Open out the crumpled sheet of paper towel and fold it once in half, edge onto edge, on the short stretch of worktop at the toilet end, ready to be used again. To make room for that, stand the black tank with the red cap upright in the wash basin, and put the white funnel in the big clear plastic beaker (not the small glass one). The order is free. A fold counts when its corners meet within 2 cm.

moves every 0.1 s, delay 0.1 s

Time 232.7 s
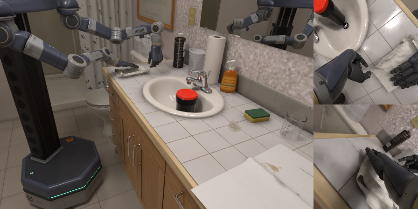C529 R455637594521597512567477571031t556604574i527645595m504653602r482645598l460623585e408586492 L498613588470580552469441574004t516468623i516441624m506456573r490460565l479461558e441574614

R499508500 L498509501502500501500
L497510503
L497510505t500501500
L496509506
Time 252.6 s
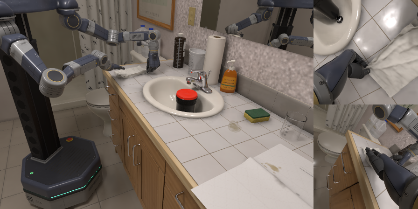C529 R439626555507598519527479594029t556604574i527645595m504651606r482645597l460623585e402588448 L494626596471582550469443576000t515460625i518447626m506455562r490458556l478458551e434579620

R487493523499515501500m500504494
R487496524499515501500
R487497524499515501500
R488497523499514500500
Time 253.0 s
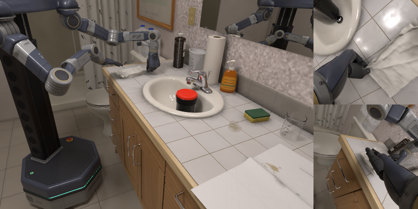C529 R433623565509598516548482586029t556604574i527645595m504649607r482645597l460623585e404591458 L494626596471582550469443576000t515460625i518447626m506455562r490458556l478458551e434579620

R491497518499511500500
R493498512500508500500
R496499506
R498499501500501500500
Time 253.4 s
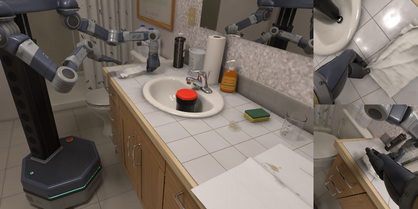C529 R429621573511599513562483577029t556604574i527645595m504650606r482645597l460623585e405593469 L494626596471582550469443576000t515460625i518447626m506455562r490458556l478458551e434579620

Rm500499500
Rm500503496
hold
L498497500
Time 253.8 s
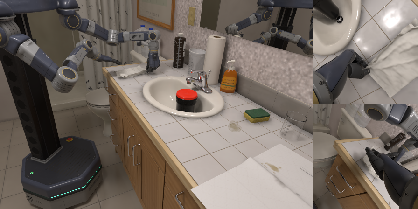C529 R429621574511599513563483576028t556604574i527645595m504648608r482645597l460623585e405594470 L494626596471582550469443576000t515460625i518447626m506455562r490458556l478458551e434579620

L498494500
L499492499
L499492499t501485495r500499500
Lt500492497i500509497m500501503r500500502l500500501
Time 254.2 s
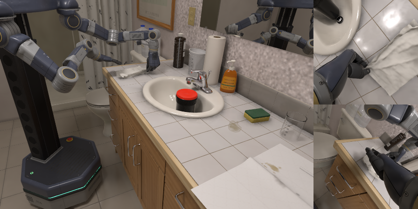C529 R429621574511599513563483576029t556604574i527645595m504650607r482645597l460623585e405594470 L494625596471582550469443576000t515460625i518447626m506455562r490458556l478458551e434579620

Lt500504499i498496499m500502507r500501504l501502505
Lt500513499i498487499m500500508r500501506
Lt500514500i498485499m500499507r500501504l501502506
Li499488500
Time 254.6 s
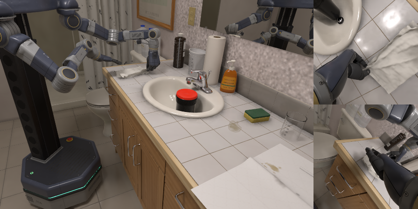C529 R429621574511599513563483576029t556604574i527645595m504650606r482645597l460623585e405594470 L494624596471582550469443576000t515464624i516444625m506457569r490458560l479460555e434578620

Lt500504500i499496500r500500502
Li500499500m500501501r500500502l500500502
Lm500501501r500500502
Lr500500502
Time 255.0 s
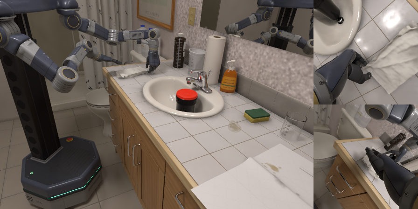C529 R429621574511599513563483576029t556604574i527645595m504650606r482645597l460623585e405594470 L494624596471582550469443576014t515474624i515433625m507456573r490459564l479461559e434578620

Lm500500501
Lr500501501
hold
L499499499
L502498495
L505497491
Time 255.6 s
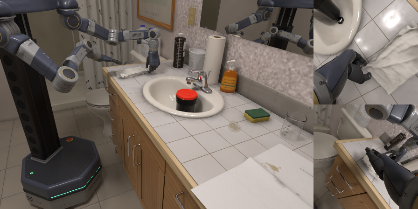C529 R429621574511599513563483576029t556604574i527645595m504650606r482645597l460623585e405594470 L494624596471582550469443576014t515474624i515432625m507456574r490460566l478461560e434578620

L507493490
L509489492
L510483495
L510479498
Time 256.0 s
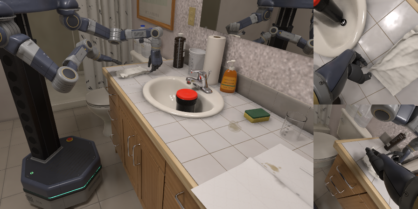C529 R429621574511599513563483576029t556604574i527645595m504650606r482645597l460623585e405594470 L498620592471582550469443576014t515474624i515432625m507456574r490460566l478461560e438576617

L511477503
L512477506e512479495
L510480507
L507485505
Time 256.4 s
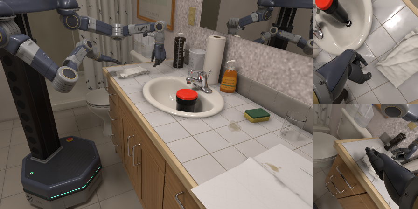C529 R429621574511599513563483576029t556604574i527645595m504650606r482645597l460623585e405593470 L504611594471582550469443576014t515474624i515432625m507456574r490460566l478461560e442569615

L503492502
hold
hold
R494494496 L498499500
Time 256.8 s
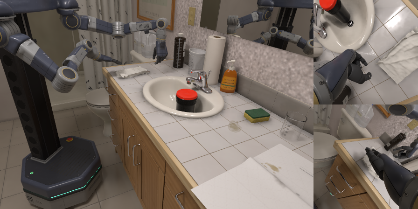C529 R429621574511599513563483576029t556604574i527645595m504650606r482645597l460623585e405593470 L505608595471582550469443576014t515474624i515432625m507456574r490460566l478461560e444565614

R489488492
R485482487500499499500e502495491
R482478485500498500500
R482478485500498500500
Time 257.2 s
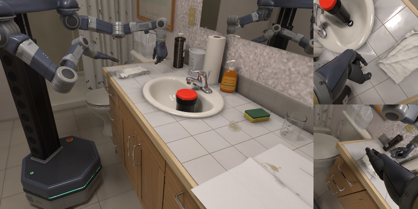C529 R424615569511598513562482577029t556604574i527645595m504650606r482645597l460623585e405593467 L505608595471582550469443576014t515474624i515432625m507456574r490460566l478461560e444565614

R484479486
R487484489499499500500
R490489492
R494494495
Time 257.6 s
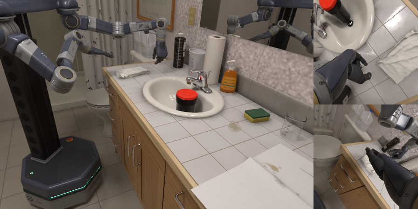C529 R418608564511598513560483578029t556604574i527645595m504650606r482645597l460623585e405591464 L505608595471582550469443576014t515474624i515432625m507456574r490460566l478461560e444565614

hold
hold
hold
hold
R504507497501502499500
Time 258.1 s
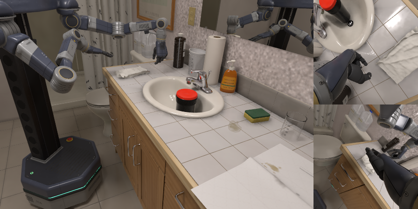C529 R418607563511599513560483578029t556604574i527645595m504650606r482645597l460623585e405591464 L505608595471582550469443576014t515474624i515432625m507456574r490460566l478461560e444565614

R511515494502505499500
R517523490502508498500e485513487
R520529488502509497500e482515486
R521531487503510497500e479517487
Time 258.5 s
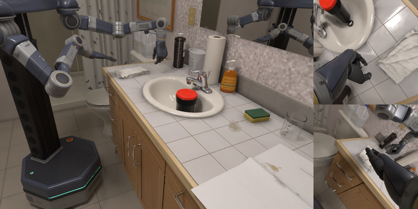C529 R424615560514598514567480572029t556604574i527645595m504650606r482645597l460623585e401595460 L505608595471582550469443576014t515474624i515432625m507456574r490460566l478461560e444565614

R521530488503510497500e478517490
R518526491502508498500
R513522494501507498500
R508518497501505499500
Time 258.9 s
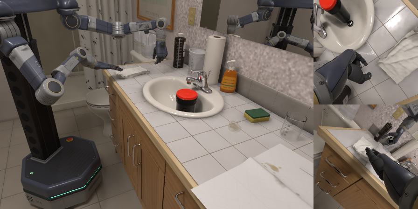C529 R433627556519597516575475561029t556604574i527645595m504650606r482645597l460623585e393602456 L505608595471582550469443576014t515474624i515432625m507456574r490460566l478461560e444565614

R505516500500504499500
R504513501
R502511502
R501510501m500499500
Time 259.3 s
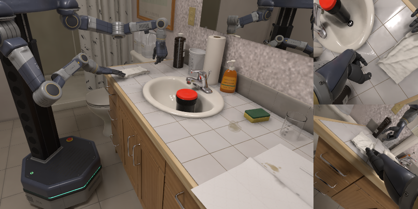C529 R436634556521597515578474558029t556604574i527645595m504650606r482645597l460623585e389605457 L505608595471582550469443576014t515474624i515432625m507456574r490460566l478461560e444566614

R501510501m500503496
R502509501
R501507501e501499500
R500504500m500504495e502498499
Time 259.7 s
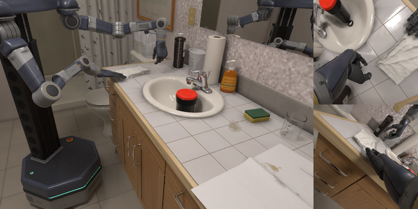C529 R437639557521597515577474558029t556604574i527645595m504650606r482645597l460623585e388606458 L505608595471582550469443576014t515474624i515432625m507456574r490460566l478461560e444566614

Rm500500499
Rm500500499
Rm500501498
R499501499500500501500m500501497
R499500499m500501496
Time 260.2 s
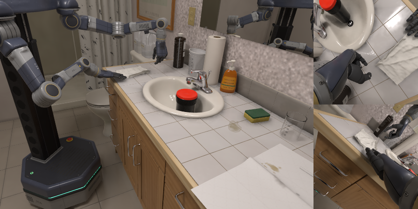C529 R437639557522596515577474558030t556604574i527645595m505651605r482645597l460623585e388606457 L505608595471582550469443576014t515474624i515432625m507456574r490460566l478461560e444565614

R499494500m500501495
R499487500m500504492
R497483500m500502498
R495481500500499500500m500500502
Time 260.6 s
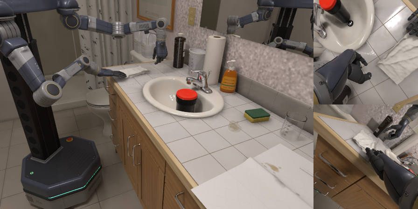C529 R437636557521597515578474558031t556604574i527645595m505654598r482645597l460623585e389605457 L505608595471582550469443576014t515474624i515432625m507456574r490460566l478461560e444565614

R487476501499496501500
R480472503498494502500e515488500
R474468505498492502500e518485501
R471466505498490503500
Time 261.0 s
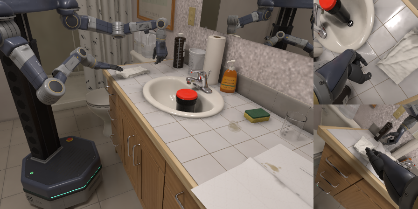C529 R431625558518597515574477563031t556604574i527645595m505653602r482645597l460623585e393602457 L505608595471582550469443576014t515474624i515432625m507456574r490460566l478461560e444565614

R471466505498490503500
R473468505498491502500
R478475504498493502500
R485483502498495502500
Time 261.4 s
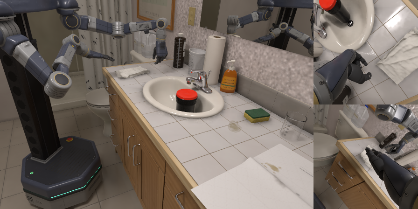C529 R418611560513598514565481574031t556604574i527645595m505653602r482645597l460623585e400596460 L505608595471582550469443576014t515474624i515432625m507456574r490460566l478461560e444565614

R492491501
hold
hold
hold
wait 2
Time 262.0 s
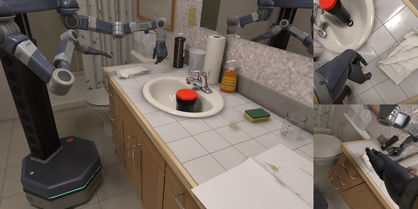C529 R416608561511599513563483576031t556604574i527645595m505653602r482645597l460623585e403593462 L505608595471582550469443576014t515474624i515432625m507456574r490460566l478461560e444565614

hold
R500500500
hold
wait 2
R492496495500501500500 L493491499t500510500i500491500
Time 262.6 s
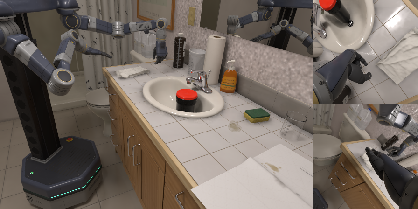C529 R416608561511599513563483576031t556604574i527645595m505653602r482645597l460623585e403593462 L505608595471582550469443576014t515474624i515432625m507456574r490460566l478461560e444565614

R485491490499501500500 L485481498t500518500i500482500
R481489488499502501500e503496499 L477472498t500524500i500476500
R479488487498502501500 L471469498499499499500t500518500i500482500e488489522
R479488487498502501500 L464471498497498497500e480482533
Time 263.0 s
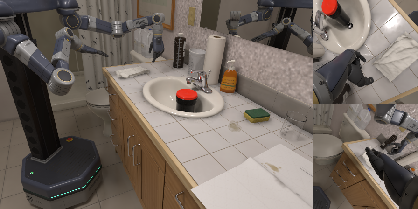C529 R410604557510599512565485575031t556604574i527645595m505653602r482645597l460623585e404593462 L498599594472582550468443576045t515494624i515411626m507456574r490460566l478461560e442565618

R480488488498502502500 L458474499496497496500t500504500e472480538
R480488487498502502500 L455476500495496495500e468477537
R480489487498502501500 L455477499495496495500e465474534
R483490489499502501500 L457479499495496496500e463474530
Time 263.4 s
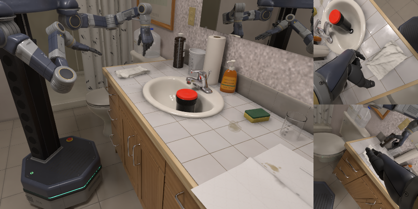C529 R402599551508599509567488573031t556604574i527645595m505653602r482645597l460623585e406591464 L480588594476587544461450577055t515501624i515406625m507456574r490460566l478461560e429557634

R486492492499501501500 L461481499495497496500e466482523
R492496495 L470485499496497497500
L480490499
L490495499499499500500
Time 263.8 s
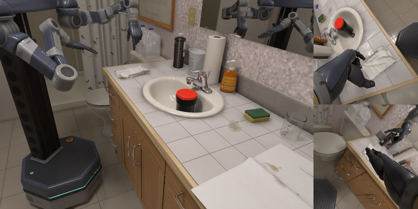C529 R397597548508599507569489572031t556604574i527645595m505653602r482645597l460623585e406590466 L466581593480590538455457578055t515501624i515406625m507456574r490460566l478461560e415549644

hold
R499499499
hold
hold
hold
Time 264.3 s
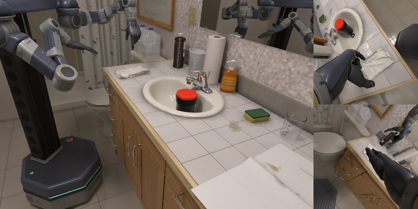C529 R397597548508599507569490572031t556604574i527645595m505653602r482645597l460623585e406590466 L464581593479590537454457578055t515501624i515406625m507456574r490460566l478461560e413549644

R498499500
hold
hold
hold
hold
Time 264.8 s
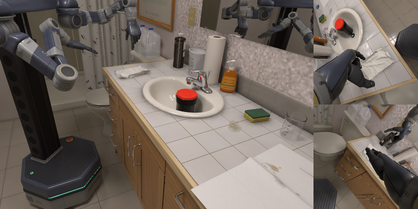C529 R397596548508599507569490572031t556604574i527645595m505653602r482645597l460623585e407590466 L465581593479590537454457578055t515501624i515406625m507456574r490460566l478461560e413549644

hold
hold
hold
hold
